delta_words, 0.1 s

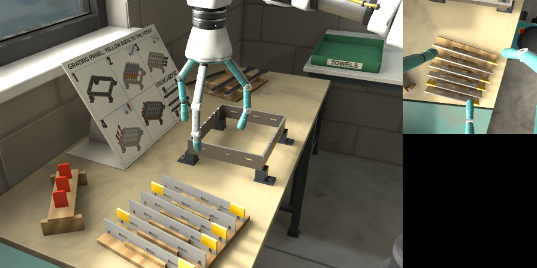R 14 369 675, 0 100 0, 69 0 -73, 123, tips 0 -67 200, 59 34 200, -59 34 200. Base. Camera 569, 0 49 87, 100 0 0

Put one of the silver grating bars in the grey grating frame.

R left 3 down 8 ccw 11 close 9t500505500i496498500m503498500
